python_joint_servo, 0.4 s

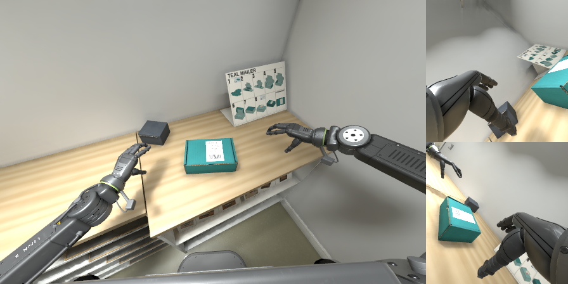R joints 24 84 -37 113 135 -27 -62, 482 -271 1042, 32 38 -87, 55 67 50, 81, tips 12 -11 103, 18 88 105, 3 90 105, -10 90 102, -23 88 86. L joints -27 57 -2 136 -25 -21 73, 445 228 1012, 70 -24 -67, -64 21 -74, 81, tips 13 11 103, 18 -86 105, 3 -90 105, -10 -90 102, -23 -88 86. Torso joints 775. Base. Head -3 48. Camera 131 -5 1444, 67 -3 -74, -5 -100 0
right.servo_j([0.427, 1.466, -0.645, 1.971, 2.359, -0.463, -1.082])
right.gripper.move(0.081)
right.move_thumb(0.012, -0.011, 0.103)
right.move_index(0.018, 0.088, 0.105)
right.move_middle(0.003, 0.090, 0.105)
right.move_ring(-0.010, 0.090, 0.102)
right.move_little(-0.023, 0.088, 0.086)
left.servo_j([-0.464, 0.993, -0.041, 2.380, -0.441, -0.366, 1.275])
left.gripper.move(0.081)
left.move_thumb(0.013, 0.011, 0.103)
left.move_index(0.018, -0.086, 0.105)
left.move_middle(0.003, -0.090, 0.105)
left.move_ring(-0.010, -0.090, 0.102)
left.move_little(-0.023, -0.088, 0.086)
torso.move(0.775)
base.move(0.000, 0.000, 0.000)
head.move(-0.052, 0.837)

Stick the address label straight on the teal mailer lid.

finish()
